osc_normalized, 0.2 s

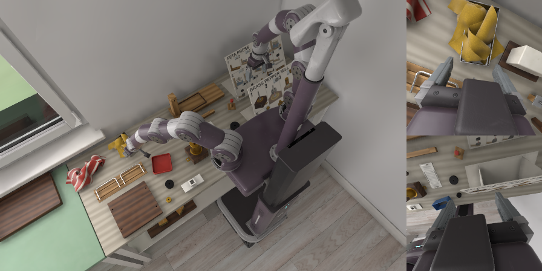R 351 -218 350, 0 0 -100, 0 -100 0, 94. L 531 499 68, 46 10 -88, 23 -97 0, 94. Base. Camera -303 471 1345, 45 -23 -86, -56 -82 -7

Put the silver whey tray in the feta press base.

[-0.002, -0.001, 0.001, 0.000, 0.000, 0.000, -1.00, 0.114, 0.000, -0.059, 0.000, 0.000, 0.000, -1.00, 0.000, 0.000, 0.000]
